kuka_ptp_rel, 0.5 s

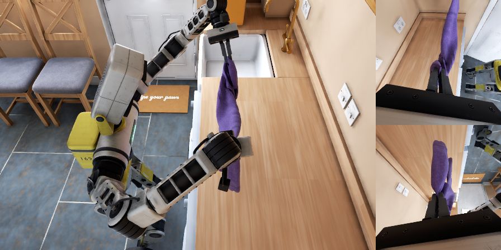R joints 140 40 -103 61 -39 95 -60, 470 -199 1359, 22 58 -79, -97 1 -26, 4. L joints 116 42 -59 62 119 -104 -50, 476 208 1357, 22 -67 -70, -96 -4 -26, 5. Torso joints 416. Base. Camera 387 -644 1998, -6 64 -77, 100 4 -4

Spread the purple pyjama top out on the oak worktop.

R: PTP_REL {A1 1.99, A2 4.88, A3 0.12, A4 11.64, A5 -11.52, A6 -14.20, A7 -2.72}
R: GRIP(5.2)
L: PTP_REL {A1 -0.03, A2 2.00, A3 -0.48, A4 8.39, A5 -11.32, A6 7.93, A7 -7.39}
L: GRIP(0.0)
